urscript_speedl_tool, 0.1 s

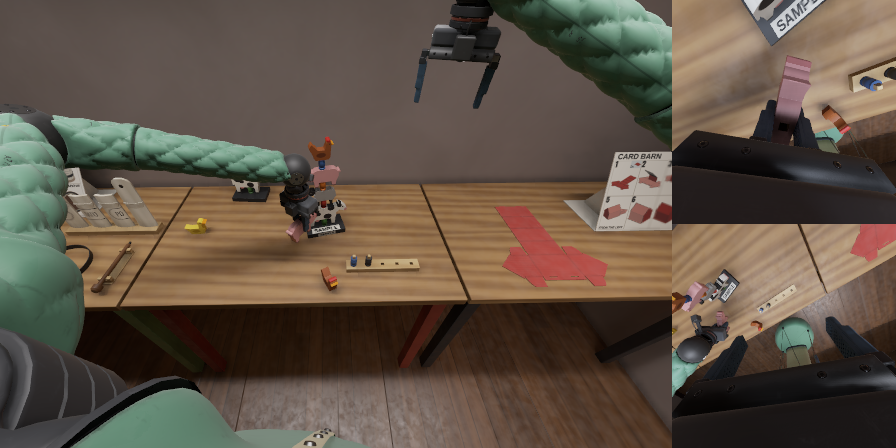R 235 193 574, 0 100 0, 96 0 -30, 110. L -111 588 588, 0 100 0, 83 0 -56, 24. Base. Camera 739, 0 70 71, 100 0 0

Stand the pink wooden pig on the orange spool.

speedl(in_tool([0.000, 0.000, 0.000, 0.00, 0.00, 0.00]), a=5) # right
rq_move(0) # right
speedl(in_tool([0.036, -0.229, -0.094, -0.02, 0.02, -1.38]), a=5) # left
rq_move(255) # left
set_base([0.000, 0.000, 0.00])
